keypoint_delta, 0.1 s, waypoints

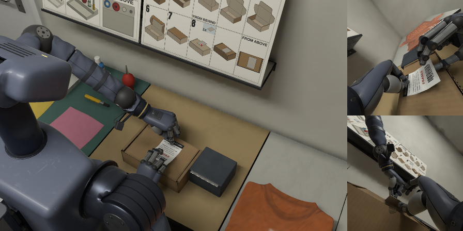R -73 1029 701, 45 32 83, 16 -95 28, 27, tips 15 26 124, 23 68 126, 7 68 125, -10 40 66, -21 40 59. L -29 1051 783, 32 94 -12, -88 34 32, 0, tips 8 -47 122, 17 -47 124, 6 -43 74, -10 -41 66, -21 -39 59. Base. Camera 1135, -2 76 65, 100 2 0

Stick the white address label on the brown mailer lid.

R500499501500505498501497501t501500500i500499499m500500500r500500500l500500500 L500504500500500500500500500t507504502i499497501m500500499r500500500l500500500 B500500500
